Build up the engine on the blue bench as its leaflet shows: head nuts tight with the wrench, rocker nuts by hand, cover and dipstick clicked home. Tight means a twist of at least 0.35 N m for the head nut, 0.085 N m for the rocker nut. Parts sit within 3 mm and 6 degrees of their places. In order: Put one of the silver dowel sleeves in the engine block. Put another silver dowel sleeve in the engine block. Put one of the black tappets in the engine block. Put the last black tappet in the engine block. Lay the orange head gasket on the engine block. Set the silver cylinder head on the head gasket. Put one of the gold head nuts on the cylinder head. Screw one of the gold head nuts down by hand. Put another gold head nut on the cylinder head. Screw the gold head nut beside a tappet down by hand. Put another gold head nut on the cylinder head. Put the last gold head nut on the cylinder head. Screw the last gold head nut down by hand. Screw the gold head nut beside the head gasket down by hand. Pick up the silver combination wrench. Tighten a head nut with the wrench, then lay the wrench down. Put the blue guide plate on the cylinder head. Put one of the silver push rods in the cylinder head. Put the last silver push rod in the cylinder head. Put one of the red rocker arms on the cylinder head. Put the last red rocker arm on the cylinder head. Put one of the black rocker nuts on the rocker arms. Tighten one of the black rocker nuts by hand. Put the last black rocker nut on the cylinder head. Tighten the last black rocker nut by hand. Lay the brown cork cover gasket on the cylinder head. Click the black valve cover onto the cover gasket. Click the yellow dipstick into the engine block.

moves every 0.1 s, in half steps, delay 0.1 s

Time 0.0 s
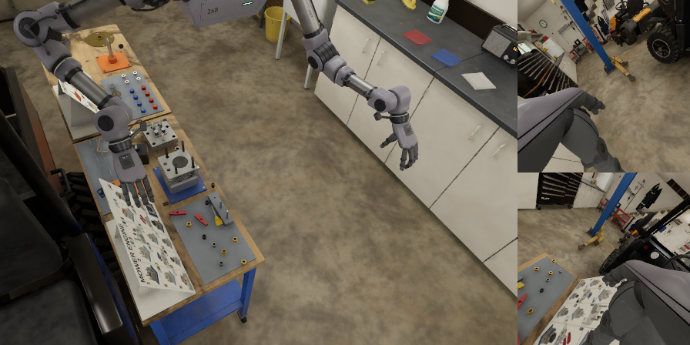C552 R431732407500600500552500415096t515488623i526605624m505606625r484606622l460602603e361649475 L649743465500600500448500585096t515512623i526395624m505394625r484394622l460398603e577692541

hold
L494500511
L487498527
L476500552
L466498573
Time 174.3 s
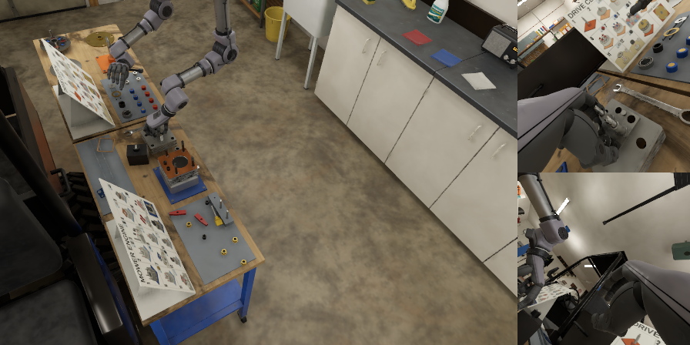C552 R367772574502533406516407468030t515524625i522569625m505570625r487569622l467570609e399734680 L412802533500600500598500521047t515484624i524418625m505425625r488458559l472461553e483733598

L500496500t502474494i499516498m500509497r500500499
L500494500
L500490500t502473493i499518497m500510497l500500499
L500488498t502472493m500511497
L499486496t503471492i499519497r500499499
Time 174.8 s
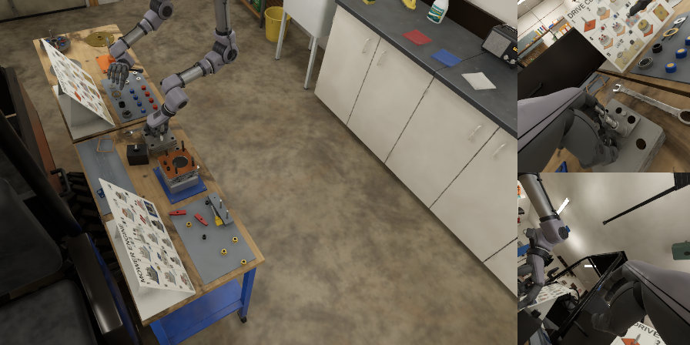C552 R367772574502533406516407468030t515524625i522569625m505570625r487569622l467570609e399734680 L412801533500600500598500521047t514484624i524419625m505425625r488458558l472461553e483733598

Lt503469492m500513496l500499499
hold
Lt504468491i499519497m500514495r500500499
hold
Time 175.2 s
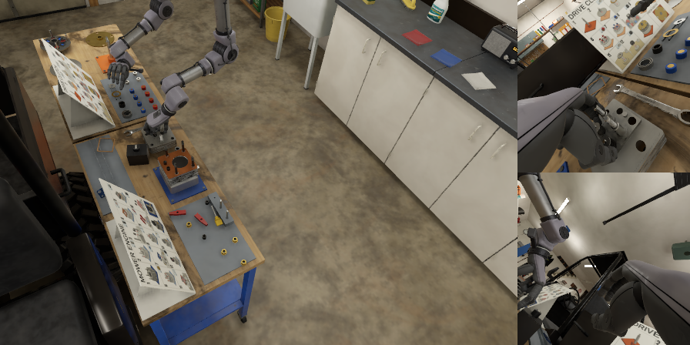C552 R367772574502533406516407468030t515524625i522569625m505570625r487569622l467570609e399734680 L412801533500600500598500521046t513483624i524420625m505425625r488457557l472460552e484733598

hold
hold
Lt506467491l500500499
hold
hold
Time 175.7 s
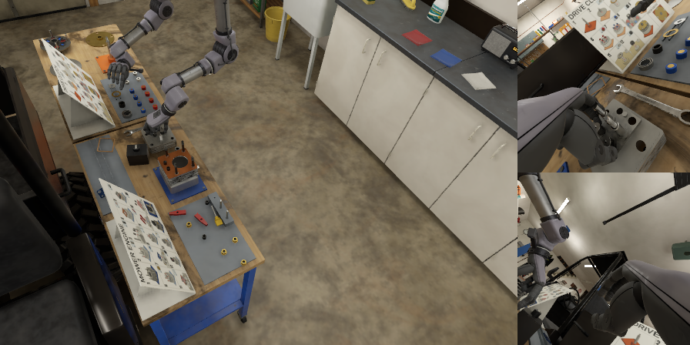C552 R367772574502533406516407468030t515524625i522569625m505570625r487569622l467570609e399734680 L412800533500600500598500521046t514483624i524420625m505425625r488457556l472460551e484733597

hold
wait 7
L500488498
L500484498
L500478498
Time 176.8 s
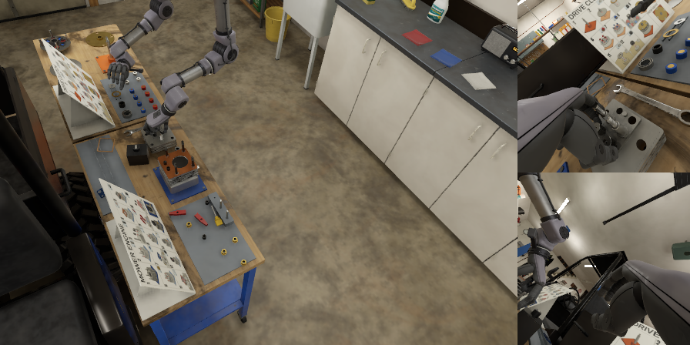C552 R367772574502533406516407468030t515524625i522569625m505570625r487569622l467570609e399734680 L412800533500600500598500521046t515484625i524420625m505425625r488457556l472460551e484733598

L500470500
L500468500
L500470498
L499478496
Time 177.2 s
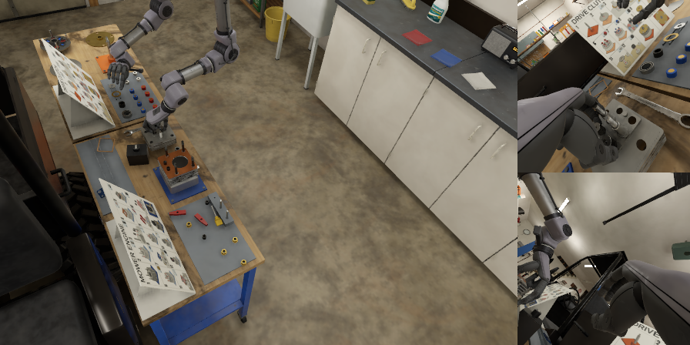C552 R367772574502533406516407468030t515524625i522569625m505570625r487569622l467570609e399734680 L412796533500600500598500521046t515484625i524420625m505425625r488457556l472460551e485733598

L499484496
L500490498
hold
hold
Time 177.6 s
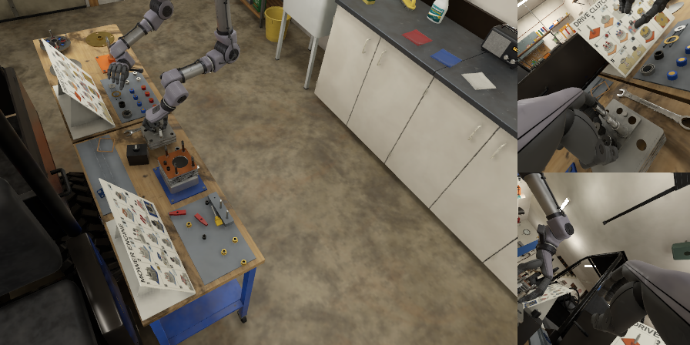C552 R367772574502533406516407468030t515524625i522569625m505570625r487569622l467570609e399734680 L412794533500600500598500521046t515484625i524420625m505425625r488457556l472460551e485733598

L498492498
L498490498
L500480500500498500500
L500466500500494500500
L502450502500490500500
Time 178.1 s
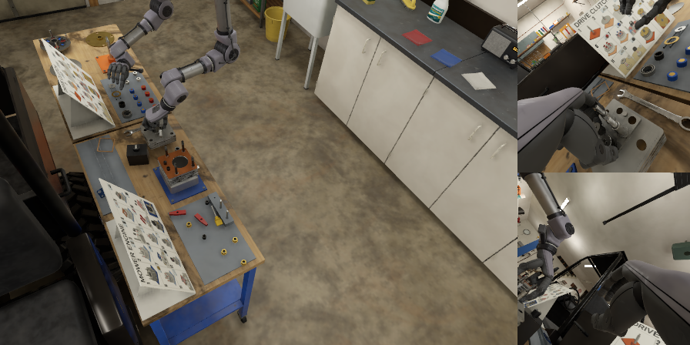C552 R367772574502533406516407468030t515524625i522569625m505570625r487569622l467570609e399734680 L412793533500600500598500521046t515484625i524420625m505425625r488457556l472460551e485733598

L502438502500486500500
L504432501500484500500
L504430499500484500500
L505430495500482500500
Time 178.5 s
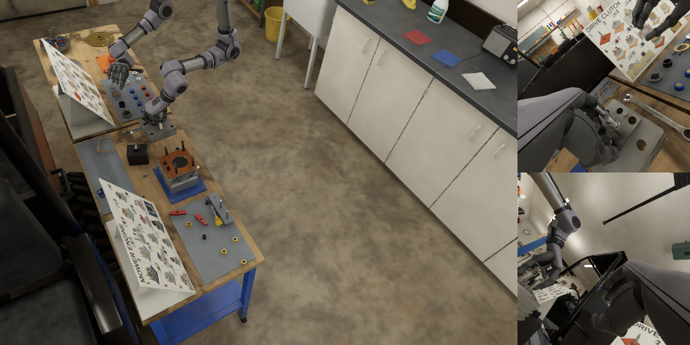C552 R367772574502533406516407468030t515524625i522569625m505570625r487569622l467570609e399734679 L413782534500600500595500530046t515484625i524420625m505425625r488457556l472460551e486733602

L506432491500480500500
L511436483500476500500
L511436477500474500500
L513436473500474500500
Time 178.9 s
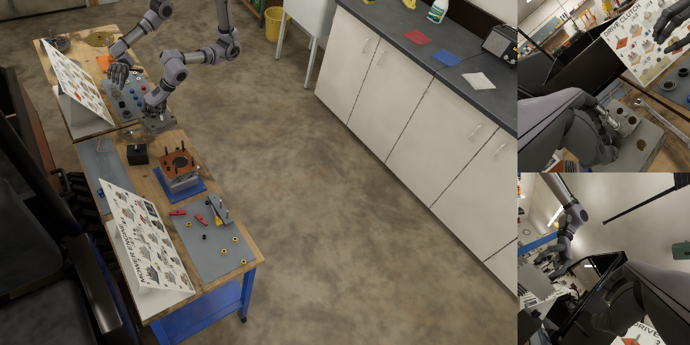C552 R367772574502533406516407468030t515524625i522569625m505570625r487569622l467570609e399734680 L414769532500600500590500544046t515484625i523420625m505425625r488457556l472460551e486732603

L513436473500474500500
L515436472500472498500
L516440472500470498500
L518452468500472500500
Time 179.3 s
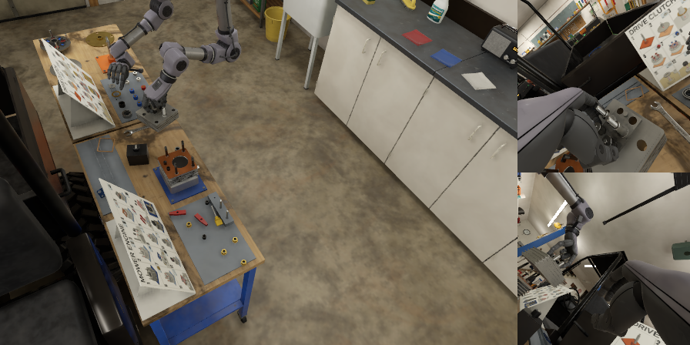C552 R367772574502533406516407468030t515524625i522569625m505570625r487569622l467570609e399734680 L417757527500600500580500560046t515484625i523420625m505425625r488457556l472460551e486733600

L519464463500472500500
L520478459500470500500
L522488459500470500500t502466489i499510498m500522493
L523494456498472500500t500473492i500499501m500523494
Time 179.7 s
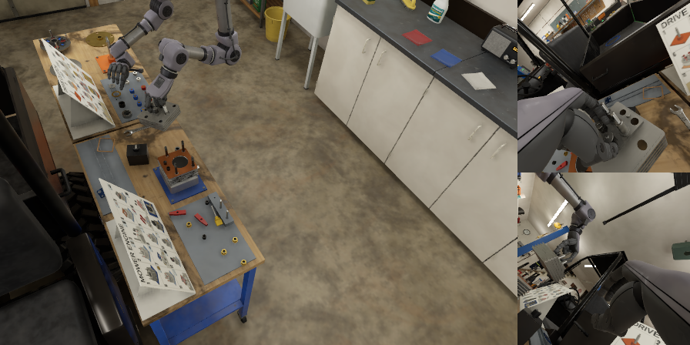C552 R367772574502533406516407468030t515524625i522569625m505570625r487569622l467570609e399734680 L421751520500600501565499576035t517477624i522435623m505419626r488457556l472460551e487732594

L524508458500472500500t497518505i501491503m500496503r500503510l501503509
L524512458500470500500
L523506456500470500500
L523502456500472500500
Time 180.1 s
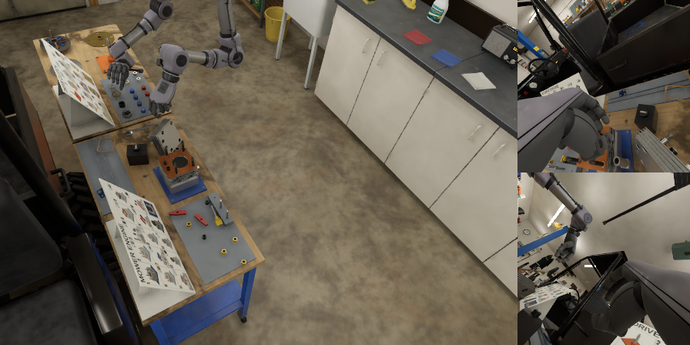C552 R367772574502533406516407468030t515524625i522569625m505570625r487569622l467570609e399734679 L426751511499600501548500588023t515469623i523430625m505432625r489460564l473463557e491731587

L523502456500470500500
L523502456500470500500
L521500457498470500500
L523500456498470498500
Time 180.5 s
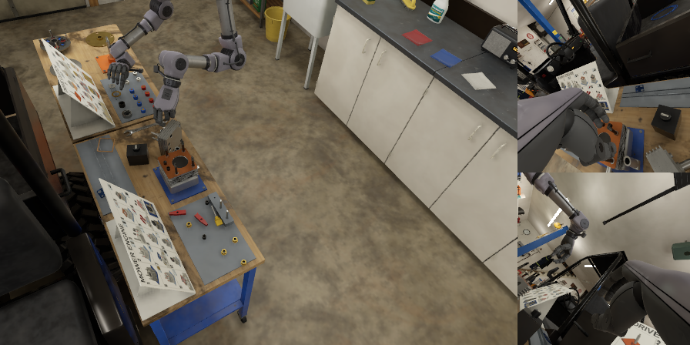C552 R367772574502533406516407468030t515524625i522569625m505570625r487569622l467570609e399734680 L431751502498600501529500596034t515478624i523429626m505429625r489460566l473463559e493730580

L522500459500472500500
L522500459500472500500
L523502456500470500500
L523502456500470500500
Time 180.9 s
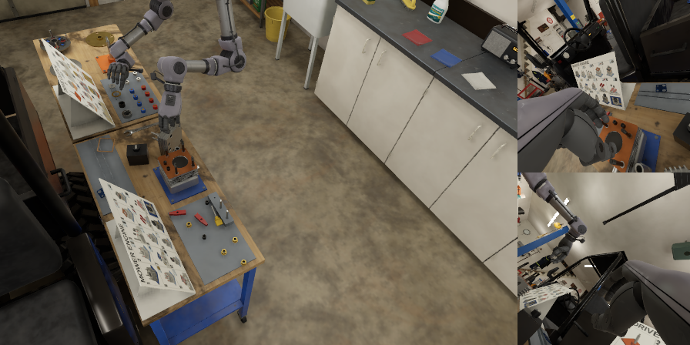C552 R367772574502533406516407468030t515524625i522569625m505570625r487569622l467570609e399734680 L435751493498600500508500600034t514478624i523429626m505429625r489460566l473463559e493728574

L523504456500472500500
L524508458498474500500
L521512463498476498500
L516512472500482498500
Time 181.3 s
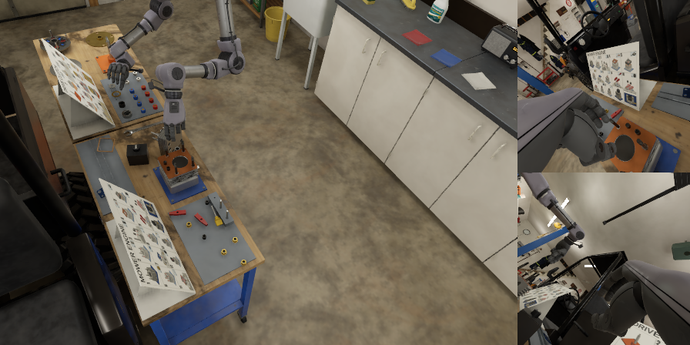C552 R367772574502533406516407468030t515524625i522569625m505570625r487569622l467570609e399734680 L440752484498600500488500599034t514478624i523429626m505429625r489460566l473463559e492726568

L512510481500488500500
L508504490
hold
hold
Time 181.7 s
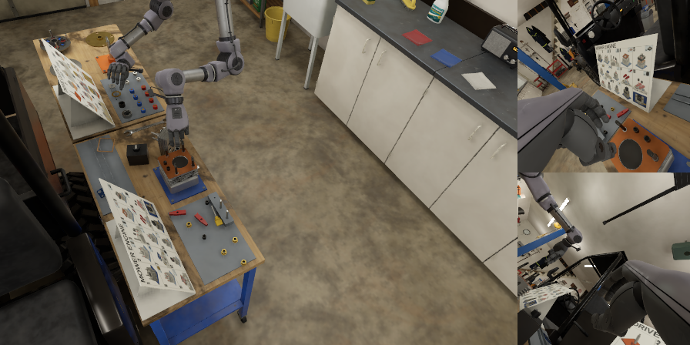C552 R367772574502533406516407468030t515524625i522569625m505570625r487569622l467570609e399734680 L443754479498600499478500598034t514478624i523429626m505429625r489460566l473463559e491725565

hold
Rt504502500i500505500
Rt528514498i502523500m500513503r500506501l500501500
Rt547534485i505546493m500541502r498526502l498509500
Rt547552469i507563476m500560493r496546496l494528494
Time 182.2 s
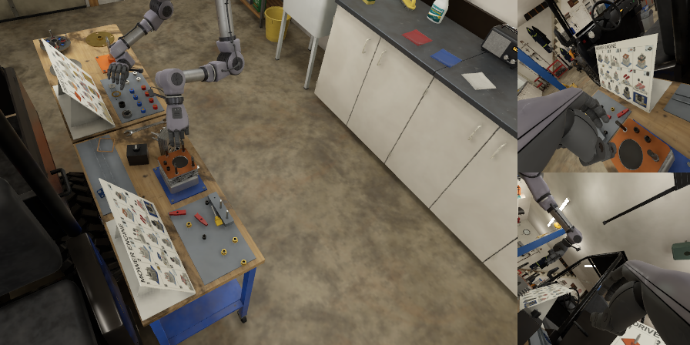C552 R367772574502533406516407468034t532531625i524583626m505577628r487573623l467571609e399734680 L443754479498600499479500598034t514478624i523429626m505429625r489460566l473463559e491725565

Rt521560457i505546477m500566475r494557483l492538486
Rt495548464i503524482r495548476l491539479
Rt486528479i501507493l495522485
Rt490510493i501506494m500507493r499512489l498509492
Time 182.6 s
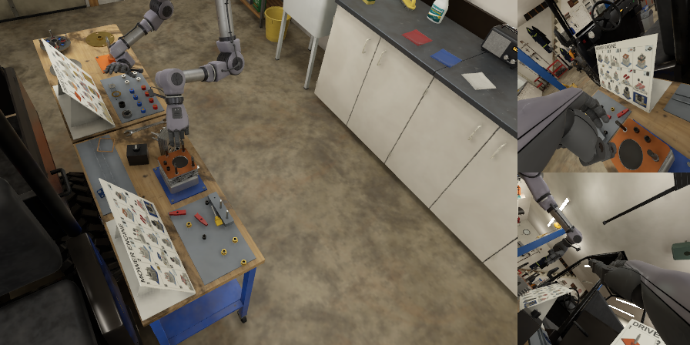C552 R367772574502533406516407468035t568591583i530637604m505646609r481632609l459609597e399734680 L443754479498600499479500598034t514478624i523429626m505429625r489460566l473463559e491725565

Rt494504498r500504495l499503496
R498502500503500497500t496503499l499504495 L498500502500498500500t501503500i500497500m500497500
R495504503509500492500i500502498 L497502507500494500500t501507500i501493500m500493500
R491504506513500483500i500502498 L497502513500492500500t500510500i501491500m500490500
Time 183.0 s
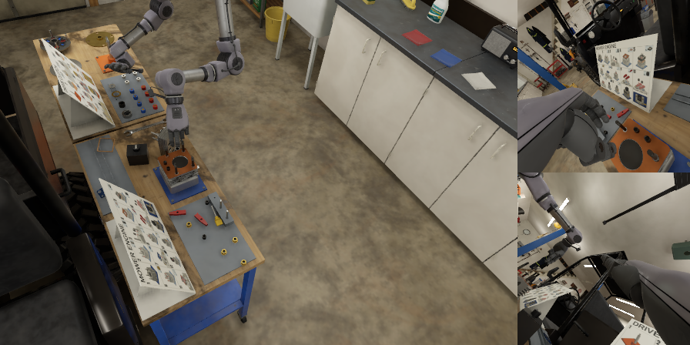C552 R367772574502534406515407467030t557603575i530643597m505653602r480644598l456620587e399734680 L443754479498600499478500598035t515478624i523428626m505428625r489460566l473463559e490725565

R488504509517500476500 L496502519500488500500t500511500i501490500m500489500
R486502509520500471500 L495502524502486500500t500511500i501489500m500489500
R484500512522500467500 L493502526502484500500t500510500i501491500m500491500
R486494509519500465500i500499501 L493504524500484498500
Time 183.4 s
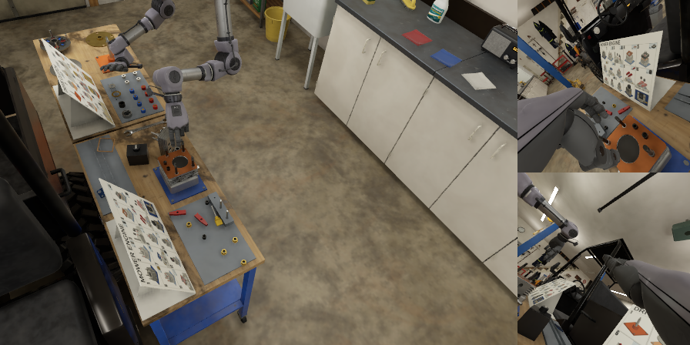C552 R365773576508544410501410456030t555604575i530645595m505653602r480644598l456622585e401733682 L442755483498600499470500596060t515490624i524416626m505415626r489460566l473463559e487727568

R488492509517498466500 L493504524500484498500
R490492510513498466500i500499501 L495504524502486500500i500499500
R490490508513496465500 L495504524502486500500
R493490508512496463500 L495504526500484500500
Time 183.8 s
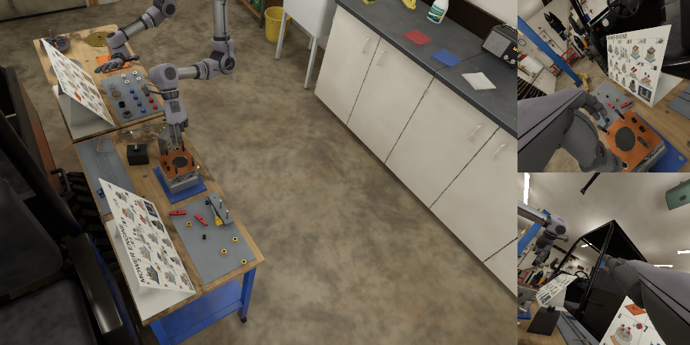C552 R362772578521551417480419445029t555604575i530644597m505653602r480644598l456622585e403733685 L441755488499600499460500592072t515497624i524410626m505410625r489460566l473463559e482729572

R493488508513496465500 L491502524500484500500
R493488508513496465500 L493502524500484498500
R493488508513494465500 L495504524502486498500
R495490507513494465500 L493504524502486500500
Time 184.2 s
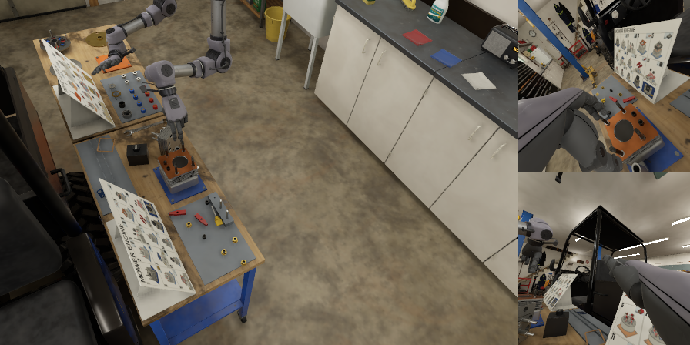C552 R362770580537551422462432438029t555604575i530644597m505653602r480644598l456622585e402733686 L440756493499600499450500587072t515497624i524410626m505410625r489460566l473463559e477731577

R497490507515494464500 L493504524500484500500
R497490507515494464500 L495502524500484500500
R495492507515494464500 L495502524500484500500
R495492507517496466500 L493502524500484500500
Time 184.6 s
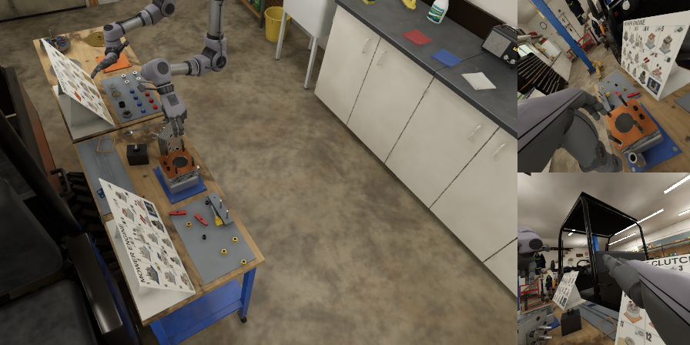C552 R361768581553546429450450430029t555604575i530644597m505653602r480644598l456622585e401733686 L438757498499600500441500581072t515497624i524410626m505410625r489460566l473463559e472732581

R497494505518496468500 L493504524502486500500
R497496505517496466500 L494504522502486500500
R495496505517496466500 L494504522502484498500
R495496507520498467500 L493502524500484498500
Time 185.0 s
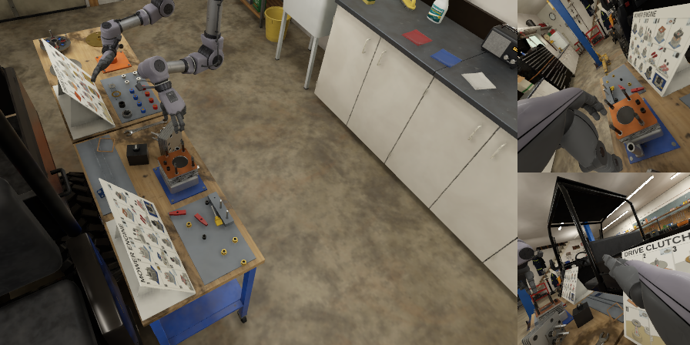C552 R361766583566540436442473423029t555604575i530644597m505653602r480644598l456622585e399733686 L437757503499600500432499574072t515497624i524410626m505410625r489460566l473463559e468732584

R495496507520498469500 L493502524500486500500
R495498507522498469500 L495504524500486500500
R493500506522500469500 L495506524502486500500
R491502506522502469500 L493510524502484500500
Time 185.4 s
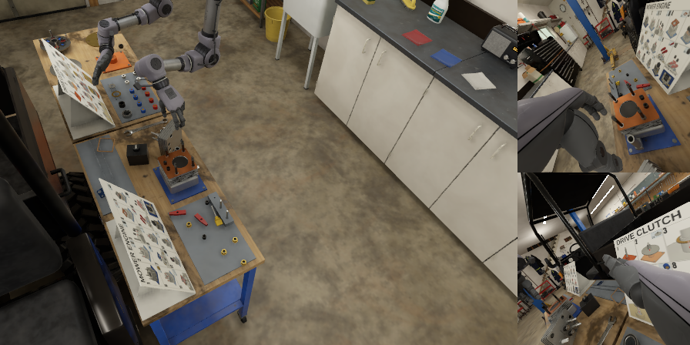C552 R361766585576532443440498420029t555604575i530644597m505653602r480644598l456622585e397733685 L436758508500600500425500566072t515497624i524410626m505410625r489460566l473463559e464733588

R493502508524502470500 L491516524500484500500
R491502508525502472500 L489522523500486500500
R491502508525502472500 L488528521500488500500
R491504508525504472500 L490530519500488500500
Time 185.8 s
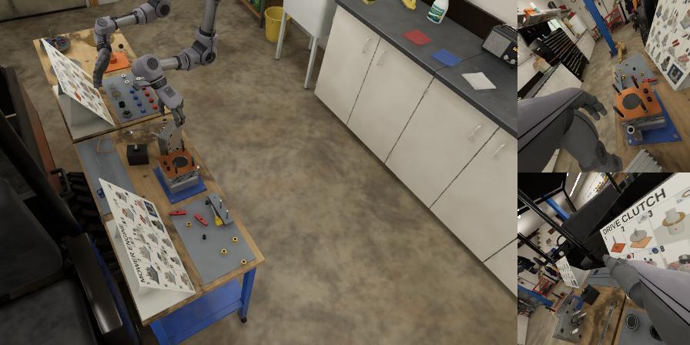C552 R359766586581524446442525423029t555604575i530644597m505653602r480644598l456622585e396734684 L434761513500600500418500557072t515497624i524410626m505410625r489460566l473463559e460732591

R491504506525506472500 L490532519500488500500
R490506508527506472500 L490532519500488500500
R488506509527506474500 L490530519500490500500
R488506509528508476500 L488530519500490500500
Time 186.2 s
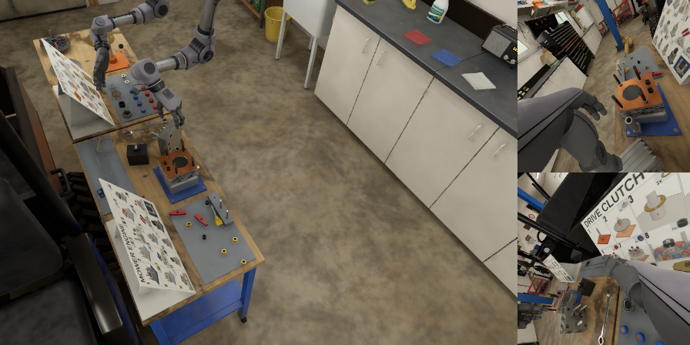C552 R357766588583517447447550432029t555604575i530644597m505653602r480644598l456622585e393734683 L432767517500600500414500550072t515497624i524410626m505410625r489460566l473463559e457732594

R488508509528508476500 L490532519500490500500
R488508509528508476500 L490532519500490500500
R486508509528510478500 L490532519500490500500
R486508511530512479500 L489530517500490500500
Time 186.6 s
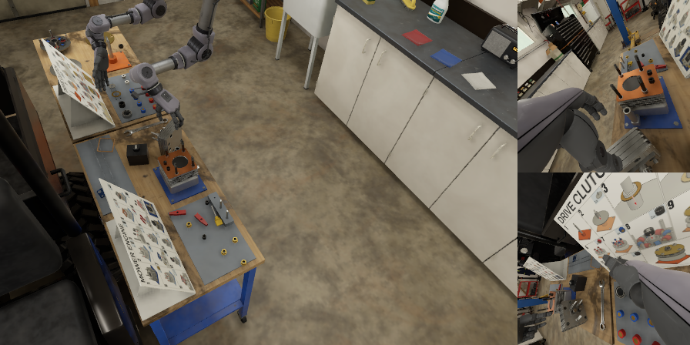C552 R355768590583512445454571447029t555604575i530644597m505653602r480644598l456622585e390733681 L429774521500600500410500544072t515497624i524410626m505410625r489460566l473463559e455732597

R486508511530512479500 L491526514500490500500
R486508511528512480500 L492520512500492502500
R486508511528514480500 L494516509500494502500
R484508514531514481500 L497512507
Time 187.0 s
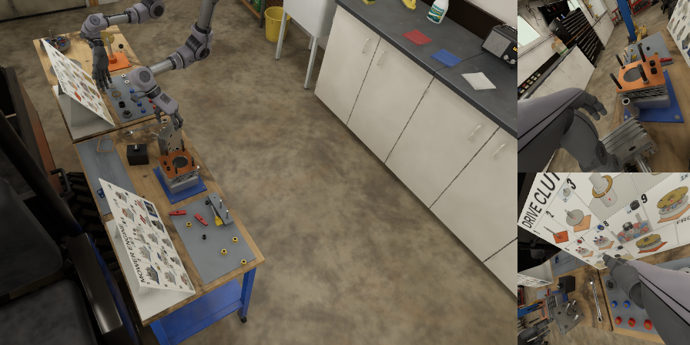C552 R352769592579512440463587467029t555604575i530644597m505653602r480644598l456622585e388733680 L427779524500600500407500538072t515497624i524410626m505410625r489460566l473463559e453731598

R484508514531514481500 L498504502
R485508515529516484500
R485508515529516484500
R485508515530516485500
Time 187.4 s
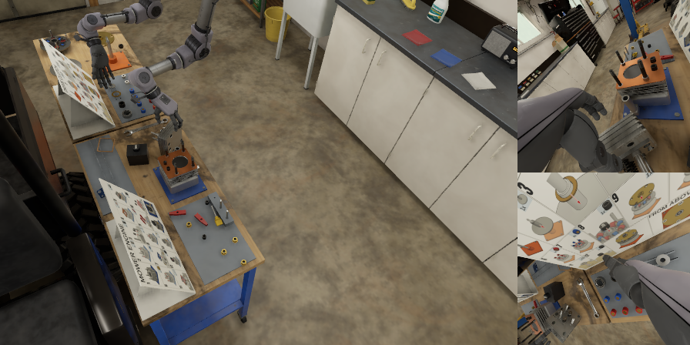C552 R348771595574515435473596491029t555604575i530644597m505653602r480644598l456622585e386733679 L427780524499600500407499536072t515497624i524410626m505410625r489460566l473463559e453731599

R484508514526514486500
R490506512520512490500
R492504510517510492500
R495502503509506496500
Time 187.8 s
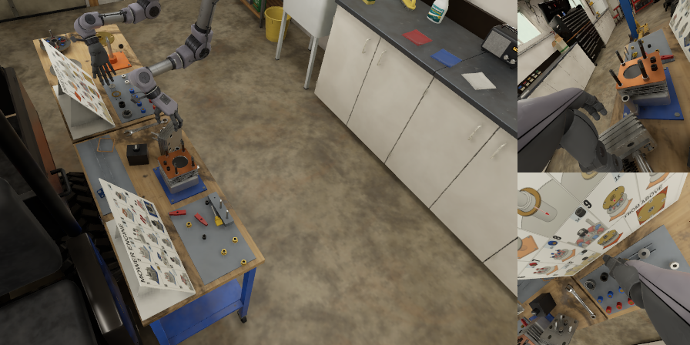C552 R345773598569521430483598512029t555604575i530644597m505653602r480644598l456622585e384733678 L427780525499600500407499536072t515497624i524410626m505410625r489460566l473463559e453731599

hold
hold
hold
L500508500t500497500i500502500m500503500
L500518502t500495500i500501500m500502500
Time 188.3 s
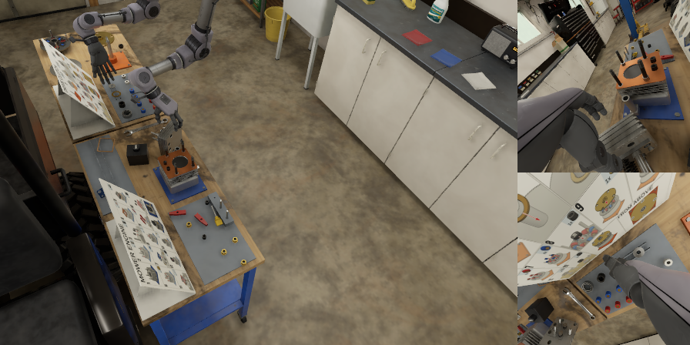C552 R344773598567522429485597516029t555604575i530644597m505653602r480644598l456622585e384733677 L427780525499600500407499536072t515497624i524410626m505410625r489460566l473463559e453731599

L501528504t501486500i500505500m500506499r500499498l500499498
L501534504t500499500i500501500m500501500r500499500l500499500
L500540502i500501500
L502538502r500500501l500500501
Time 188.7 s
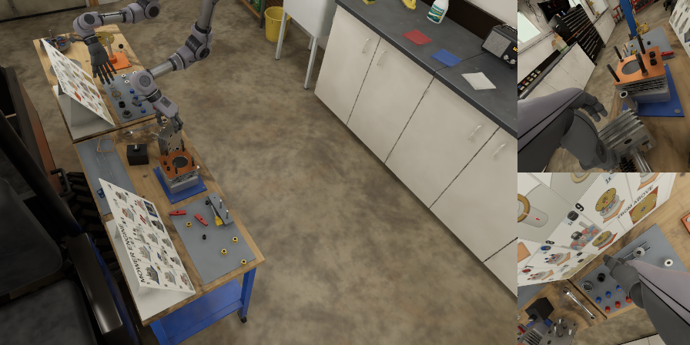C552 R344773598567522429485597516029t555604575i530644597m505653602r480644598l456622585e384733677 L427786525499600500407499536059t515488624i524414626m505414625r489460565l473462558e453731599

L500528502
L500518500
L500508500
L500504500
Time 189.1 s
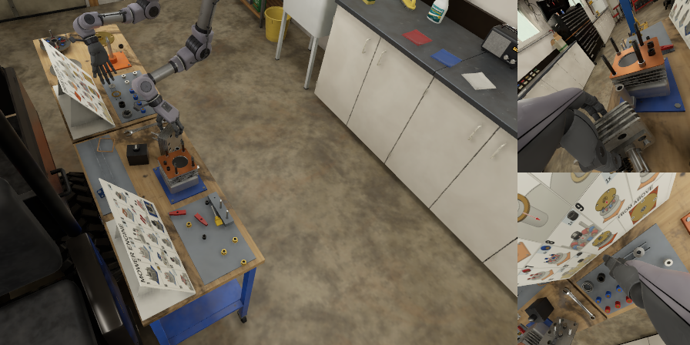C552 R344773598567522429485597516029t555604575i530644597m505653602r480644598l456622585e384733677 L427792525499600500407499536065t515493624i524413626m505413625r489460566l473462559e454732598

hold
hold
Lt500498500i500501500m500502500
Lt500494500i500504500m500505500
Lt500491500i499508500m500509500
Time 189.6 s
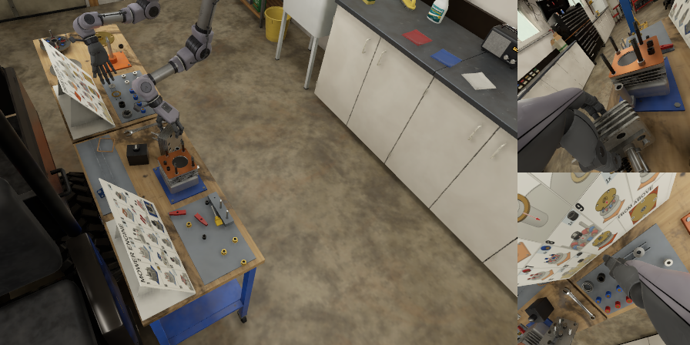C552 R344773598567522429485597516029t555604575i530644597m505653602r480644598l456622585e384733677 L427792525499600500407499536064t515493624i524413626m505414626r489460566l473462559e454732598

Lt500489500i499510500m500510500
Lt500489500i499511500m500511500
Lt500490500i499511500
Lt500496500i499506500m500501500
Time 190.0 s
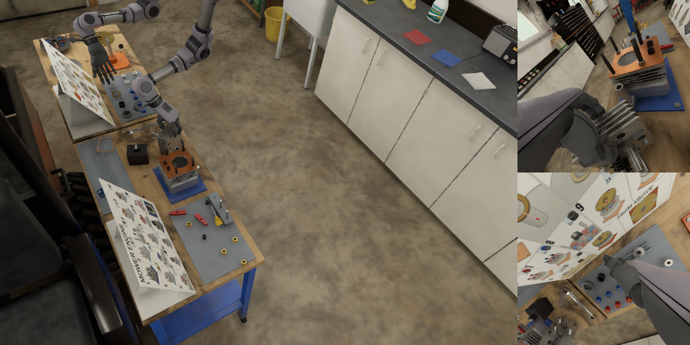C552 R344773598567522429485597516029t555604575i530644597m505653602r480644598l456622585e384733677 L427792525499600500407499536041t515481624i523425626m505425626r489460566l473462559e454732598

Lt501491498i500505499m500506498r500500499l500500499
Lt502478494i499511497m500511496r500500497l500500497
Lt503468490i499516495m500517494
Lt503470491r500500497
Lt503468490i499518495m500518494r500500497l500500498
L500498500l500500498
Li499518496r500500497l500500498
